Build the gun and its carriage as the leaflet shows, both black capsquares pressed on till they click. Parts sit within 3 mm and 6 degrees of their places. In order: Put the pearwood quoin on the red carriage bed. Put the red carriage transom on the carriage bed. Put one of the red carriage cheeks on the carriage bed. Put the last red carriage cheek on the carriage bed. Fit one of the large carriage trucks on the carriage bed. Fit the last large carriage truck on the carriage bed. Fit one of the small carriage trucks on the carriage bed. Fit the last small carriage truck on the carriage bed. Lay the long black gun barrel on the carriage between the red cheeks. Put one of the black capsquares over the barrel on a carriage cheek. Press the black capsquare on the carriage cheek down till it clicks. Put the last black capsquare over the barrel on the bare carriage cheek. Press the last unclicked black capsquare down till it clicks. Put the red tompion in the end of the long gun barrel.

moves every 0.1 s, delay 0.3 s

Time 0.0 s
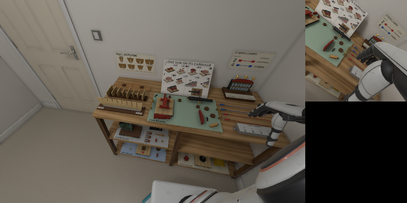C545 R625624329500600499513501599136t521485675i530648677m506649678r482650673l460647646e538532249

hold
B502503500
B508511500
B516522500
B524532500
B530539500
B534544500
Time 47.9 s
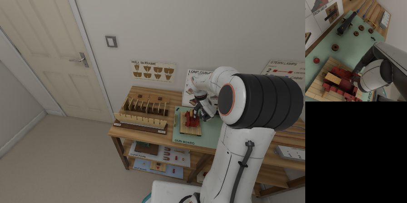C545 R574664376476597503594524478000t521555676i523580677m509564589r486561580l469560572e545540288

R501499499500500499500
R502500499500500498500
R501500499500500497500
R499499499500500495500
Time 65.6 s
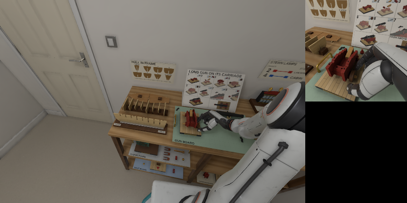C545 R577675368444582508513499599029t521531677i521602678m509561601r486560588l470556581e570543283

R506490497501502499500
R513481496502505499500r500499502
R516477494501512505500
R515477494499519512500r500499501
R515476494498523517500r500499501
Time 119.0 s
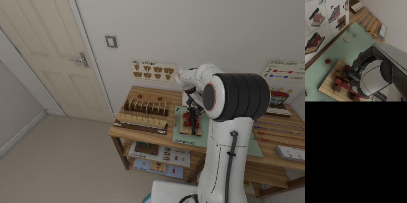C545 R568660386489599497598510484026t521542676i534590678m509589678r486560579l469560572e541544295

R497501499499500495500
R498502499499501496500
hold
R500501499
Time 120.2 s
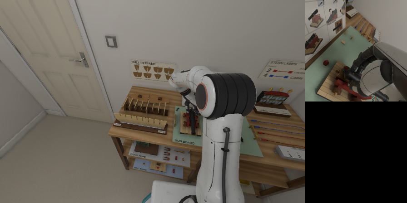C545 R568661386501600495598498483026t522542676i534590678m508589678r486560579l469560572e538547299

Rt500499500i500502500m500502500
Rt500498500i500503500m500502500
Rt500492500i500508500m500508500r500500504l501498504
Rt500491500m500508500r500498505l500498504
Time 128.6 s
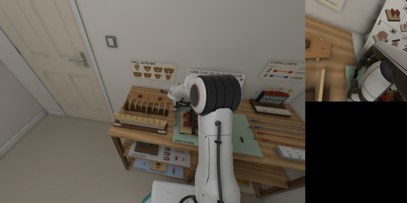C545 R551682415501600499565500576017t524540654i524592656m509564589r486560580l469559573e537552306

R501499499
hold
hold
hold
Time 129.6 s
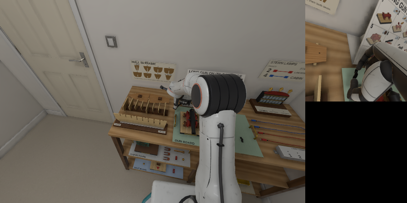C545 R551675413500600500572501570017t524540654i524592656m509564589r486560580l469559573e536549303

R502471488499532500500
R502473489498532500500
R502475488498532500500
R502477486498532500500
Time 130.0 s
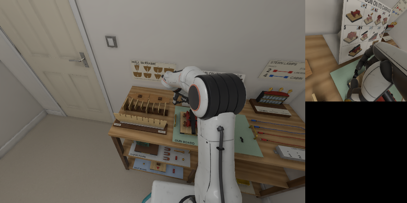C545 R552661408500600502595500531017t524540654i524592656m509564589r486560580l469559573e534548301

R503479483498532499500
R504482480499533500500
R505488478499532500500
R506491475498532500500
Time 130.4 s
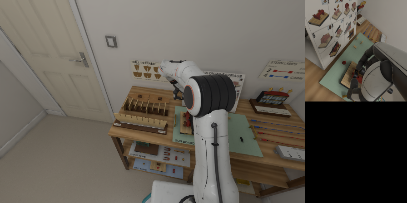C545 R553650403500600502599500483017t524540654i524592656m509564589r486560580l469559573e532551305

R506496474498532500500
R506499472499533500500
R507504472499533500500
R506508473499532501500
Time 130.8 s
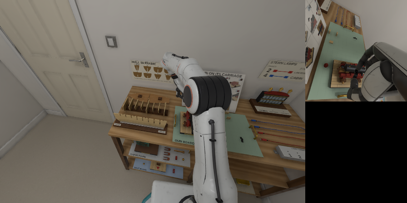C545 R554643394502600501579499439017t524540654i524592656m509564589r486560580l469559573e534554309

R506515474498533501500
R505520476498533501500
R505527479499532500500
R504529483500529500500
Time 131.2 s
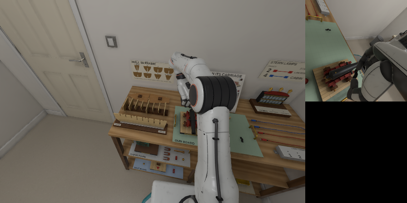C545 R556645383503600501541500409017t524540654i524592656m509564589r486560580l469559573e539555310

R503528487500523501500
R502522492500515501500
R501512496500507501500
hold
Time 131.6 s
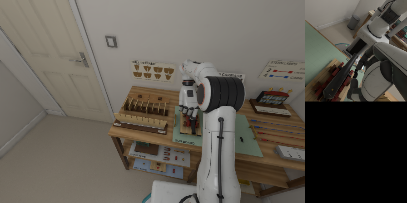C545 R558656374504600499494499400017t524540654i524592656m509564589r486560580l469559573e545556311

hold
hold
R500501498500500501500
R500502498
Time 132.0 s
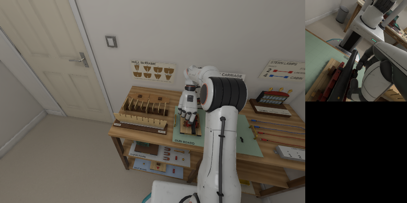C545 R558662372503600498480499402017t524540654i524592656m509564589r486560580l469559573e547558312

R500502499
R500501499500499500500
R500501499
R500501499
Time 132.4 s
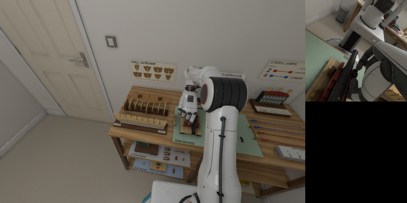C545 R558663372502600498480498402017t524540654i524592656m509564589r486560580l469559573e547558312

R500501499
R500501499
R500501499
R500501499
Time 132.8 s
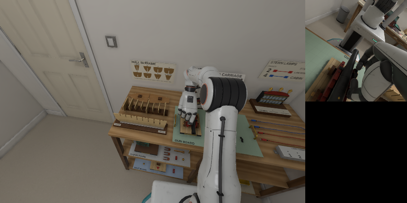C545 R558664372502600498481498402017t524540654i524592656m509564589r486560580l469559573e547558313

hold
hold
hold
hold
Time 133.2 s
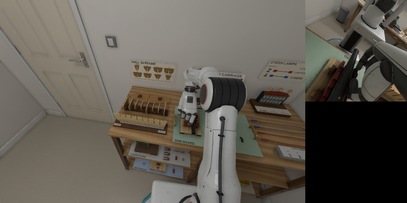C545 R558665372502600498481498402017t524540654i524592656m509564589r486560580l469559573e547558313

hold
hold
hold
Rt500503499i500497499
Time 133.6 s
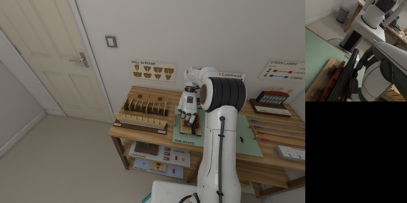C545 R558665372502600498481498402017t524540654i524592656m509564589r486560580l469559573e547558313

Rt501500500i500499500
Rt500499500i500501500
Rt500498500i500502500
Rt499497500i500503500
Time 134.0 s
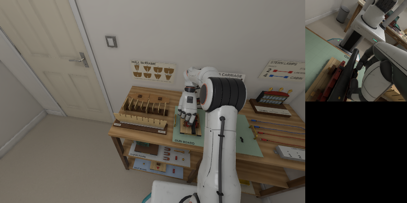C545 R558665372502600498481498402017t524540654i524592656m509564589r486560580l469559573e547558313

Rt499496500i499505500m500499507r500500504l500500504
Rm500498510r500498505l500498505
Rm500498510r500500507l501497508
Rm500500508r500499506l501498506
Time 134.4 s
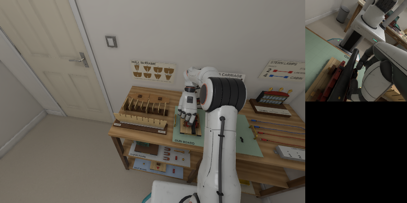C545 R558665372502600498481498402020t524538654i524594656m509564589r486560580l469559573e547558313

Rm500501505r500500505l500500504
R500496497m500501503l500500503
R500490494m500500502r500500503
R499489488
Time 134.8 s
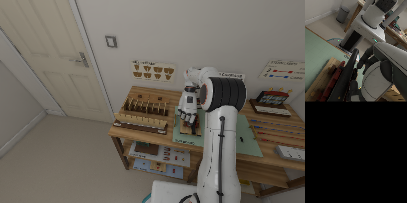C545 R558665372502600498481498402024t524534654i524598656m509561602r486559588l470556581e547558313

R497494481r500499502l501499501
R497500481
R498505487r500499501
R500506494
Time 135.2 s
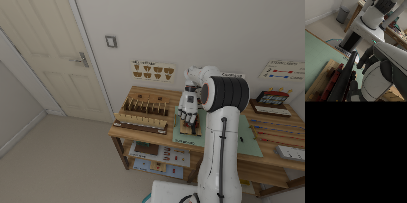C545 R557662369502600498481499402024t524534654i524598656m509562605r486559592l469556584e547555310

hold
Rt500500501
hold
hold
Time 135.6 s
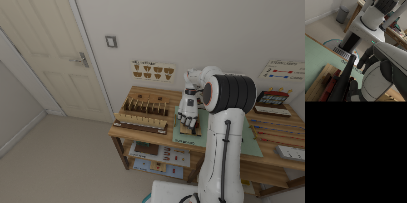C545 R556663364502600498481499402024t524535654i524598656m509562605r486557593l470555585e546552307

hold
hold
R499502499
R498503499t500500501
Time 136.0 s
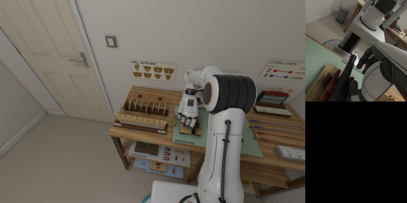C545 R556663364502600498481499402024t523535654i524598656m509562605r486557593l470555585e546552307

R498503499
R497502499t500500502
Rt499500502
hold
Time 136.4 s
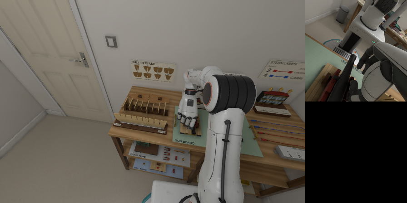C545 R556663364502600499481499402023t524535654i524598656m509562605r486557593l470555585e546553307

R502503498
R503503498t499499502
R504503497
R504503497
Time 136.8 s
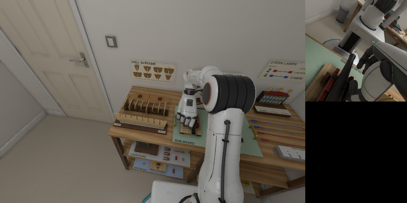C545 R555663365502600499481499402023t524535654i524598656m509562605r486557593l470555585e546552307

R504503498
R504503498
hold
Rt501498502
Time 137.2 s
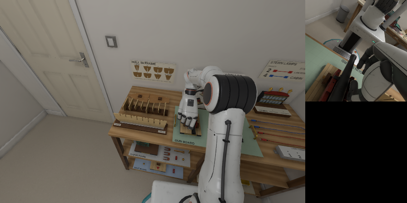C545 R557663364502600499481499402023t523535655i524598656m509562605r486557593l470555585e546552307

R500503498t502498502
R499503498
R498503499
R498503499
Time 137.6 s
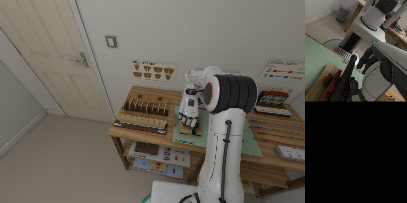C545 R557663364502600499481499402023t522536655i524598656m509562605r486557593l470555585e547552307

R499500498t501498502
R500496498
R501492499
R501489499t500500499
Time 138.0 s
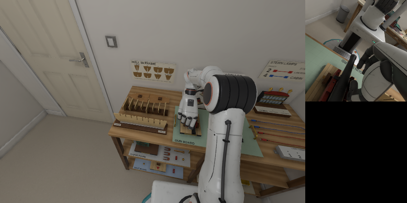C545 R556663364502600499481499402023t524535655i524598656m509562605r486557593l470555585e546552307

R500492499t500501498
Rt499501498
hold
hold
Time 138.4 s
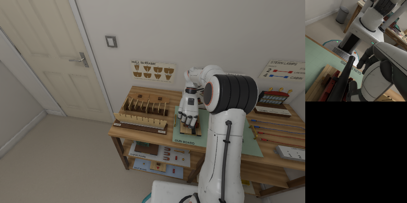C545 R556660364502600498481498402025t524534656i524598656m509562605r486557593l470555585e546552306

hold
R501498499
R503489498
R507482498t500499500i500501500
R522488495
